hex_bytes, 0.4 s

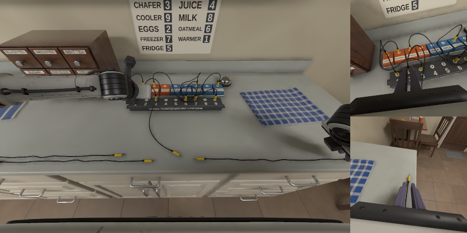R 578 401 170, 70 71 0, -1 0 -100, 17. L -140 373 443, 5 71 70, 100 0 -8, 8. Base. Head 0 50. Camera 450, 0 77 64, 100 0 0

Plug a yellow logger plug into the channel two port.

800800800800800800DE87C97F5848800800800FFF800800800800800
